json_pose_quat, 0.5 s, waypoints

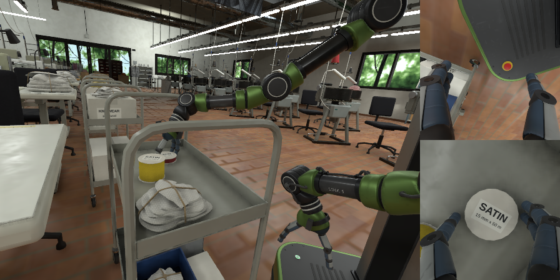R 753 -93 635, 25 -5 -97, -17 -98 0, 108, tips 0 -63 146, 12 62 147, -12 62 147. L 197 43 454, 1 -1 -100, -88 48 -1, 126, tips 0 75 145, 12 -74 147, -12 -74 147. Camera 406 634 953, 21 -94 -28, -97 -24 8
{"right": {"position": [0.753, -0.093, 0.635], "rotation": [0.013, 0.988, -0.086, 0.127], "gripper": 0.108, "thumb": [0.000, -0.063, 0.146], "index": [0.012, 0.062, 0.147], "middle": [-0.012, 0.062, 0.147]}, "left": {"position": [0.197, 0.043, 0.454], "rotation": [0.003, -0.512, 0.859, -0.007], "gripper": 0.126, "thumb": [0.000, 0.075, 0.145], "index": [0.012, -0.074, 0.147], "middle": [-0.012, -0.074, 0.147]}}

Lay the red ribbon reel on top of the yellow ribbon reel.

{"right": {"position": [0.753, -0.093, 0.634], "gripper": 0.087, "thumb": [0.000, -0.052, 0.146], "index": [0.012, 0.050, 0.147], "middle": [-0.012, 0.050, 0.147]}}
